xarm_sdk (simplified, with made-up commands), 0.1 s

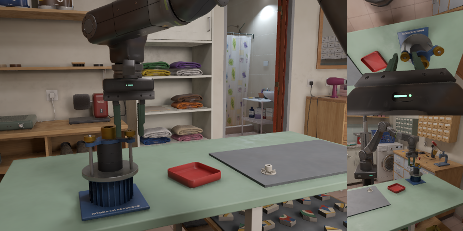R 495 460 179, -1 0 -100, -28 96 0, 40. Camera -165 350 318, 99 1 -16, 1 -100 -1
arm.set_servo_cartesian([494.6, 459.8, 178.9, 179.8, -0.3, -163.8])
arm.set_gripper_position(306)

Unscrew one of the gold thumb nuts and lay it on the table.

arm.set_servo_cartesian([494.8, 459.8, 178.8, 179.7, -0.3, -163.7])
arm.set_gripper_position(275)
